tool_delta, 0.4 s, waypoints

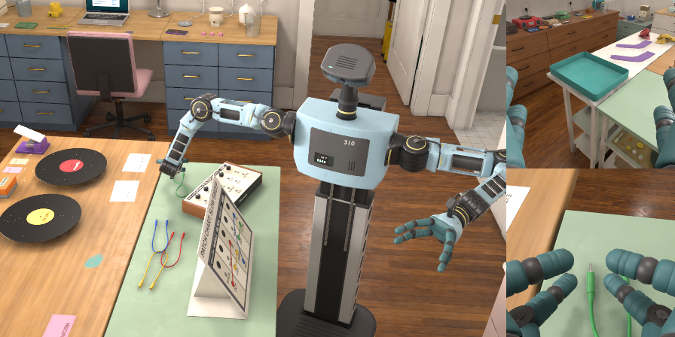R -309 1314 2045, -7 51 86, 100 -1 8, 20, tips 19 -19 108, 19 18 107, -19 19 131, -19 -20 131. L 436 918 1071, -76 15 -63, -64 0 77, 112, tips 19 66 131, 19 -66 131, -19 -66 131, -19 66 131. Base. Camera 1374, 1 54 84, 100 -2 0

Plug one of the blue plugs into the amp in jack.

R496500506501506500499t500500501i500500501 L500500500500500500500 B500500500
